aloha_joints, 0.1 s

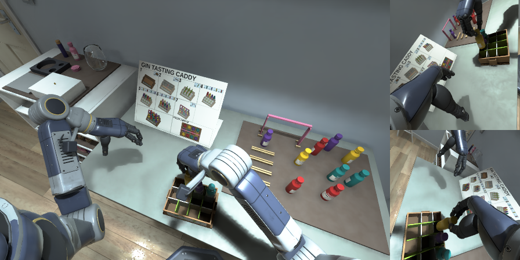R joints 8 20 -55 115 13 -86 8, 366 60 174, 3 3 -100, 69 72 4, 15, tips 14 32 124, 23 62 125, 6 62 125, -10 42 56, -22 42 51. L joints 43 29 -13 97 50 -115 -65, 428 300 183, 0 0 -100, -50 87 0, 96, tips 15 12 123, 21 -106 124, 4 -106 125, -13 -107 122, -28 -104 102. Torso joints 635. Base. Camera 109 10 711, 63 8 -78, 12 -99 0
[0.752, 0.508, -0.234, 1.686, 0.865, -2.014, -1.138, 1.00, 0.015, 0.012, 0.123, 0.021, -0.106, 0.124, 0.004, -0.106, 0.125, -0.013, -0.107, 0.122, -0.028, -0.104, 0.102, 0.147, 0.343, -0.959, 2.009, 0.234, -1.502, 0.145, 0.16, 0.014, 0.032, 0.124, 0.023, 0.062, 0.125, 0.006, 0.062, 0.125, -0.010, 0.042, 0.056, -0.022, 0.042, 0.051, 0.635, 0.000, 0.000, 0.000]

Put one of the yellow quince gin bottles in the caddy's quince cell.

[0.752, 0.508, -0.234, 1.687, 0.865, -2.014, -1.138, 1.00, 0.015, 0.012, 0.123, 0.021, -0.106, 0.124, 0.004, -0.106, 0.125, -0.013, -0.107, 0.122, -0.028, -0.104, 0.102, 0.151, 0.336, -0.958, 1.998, 0.237, -1.496, 0.139, 0.01, 0.016, 0.044, 0.121, 0.023, 0.057, 0.123, 0.006, 0.057, 0.123, -0.010, 0.043, 0.056, -0.021, 0.041, 0.051, 0.635, 0.000, 0.000, 0.000]
